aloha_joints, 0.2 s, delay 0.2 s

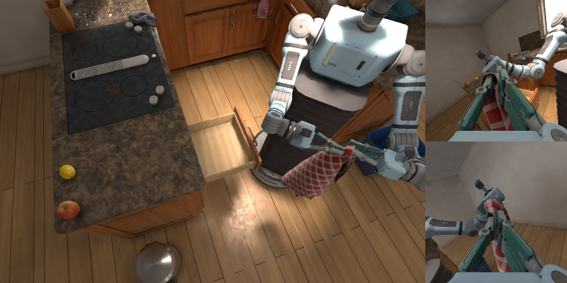R joints 42 -9 87 81 -93 153, 449 68 1260, -4 100 -5, 91 2 -42, 4. L joints 40 22 88 112 -91 110, 440 107 1280, 0 -100 0, -95 0 -31, 12. Torso joints 472. Camera 923 -159 1970, -39 -20 -90, -45 89 0
[0.706, 0.387, 1.531, 1.960, -1.587, 1.923, 0.10, 0.731, -0.149, 1.510, 1.412, -1.622, 2.674, 0.03, 0.472]

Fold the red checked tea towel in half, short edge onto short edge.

[0.706, 0.387, 1.531, 1.960, -1.588, 1.923, 0.10, 0.731, -0.149, 1.511, 1.412, -1.621, 2.675, 0.04, 0.472]
